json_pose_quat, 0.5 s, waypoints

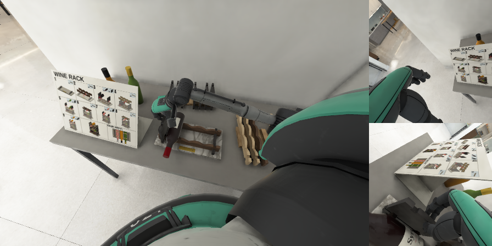R 468 -138 138, 16 -21 -97, 64 77 -6, 8, tips 15 37 124, 24 59 125, 6 59 125, -10 42 56, -22 41 51. L 484 356 517, 0 0 -100, -100 0 0, 96, tips 15 12 123, 21 -106 124, 4 -106 125, -13 -107 122, -28 -104 102. Base. Head -27 50. Camera 93 -35 604, 53 -29 -80, -45 -89 3
{"right": {"position": [0.468, -0.138, 0.138], "rotation": [0.111, 0.335, 0.933, -0.071], "gripper": 0.008, "thumb": [0.015, 0.037, 0.124], "index": [0.024, 0.059, 0.125], "middle": [0.006, 0.059, 0.125], "ring": [-0.010, 0.042, 0.056], "little": [-0.022, 0.041, 0.051]}, "left": {"position": [0.484, 0.356, 0.517], "rotation": [0.001, 0.707, -0.707, 0.000], "gripper": 0.096, "thumb": [0.015, 0.012, 0.123], "index": [0.021, -0.106, 0.124], "middle": [0.004, -0.106, 0.125], "ring": [-0.013, -0.107, 0.122], "little": [-0.028, -0.104, 0.102]}, "base": [0.000, 0.000, 0.000], "head": [-0.470, 0.873]}

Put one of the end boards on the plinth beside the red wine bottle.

{"right": {"position": [0.467, -0.137, 0.131], "gripper": 0.000, "thumb": [0.015, 0.045, 0.121], "index": [0.023, 0.054, 0.124], "middle": [0.006, 0.053, 0.122], "little": [-0.022, 0.042, 0.051]}, "head": [-0.468, 0.872]}
